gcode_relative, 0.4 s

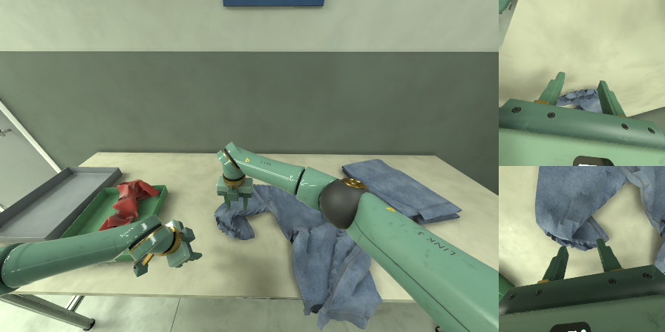R 540 45 919, 2 -1 -100, -11 -99 1, 50. L 420 178 865, 36 -21 -91, 83 53 20, 57. Base. Head 0 37. Camera 152 0 1392, 80 0 -60, 0 -100 0

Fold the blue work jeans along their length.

T1 G91 G1 X6.3 Y13.3 Z-12.8 A0.6 B1.3 C-8.5 S49.8
T2 G91 G1 X-4.9 Y2.5 Z-0.1 A0.4 B-0.5 C-0.7 S57.5
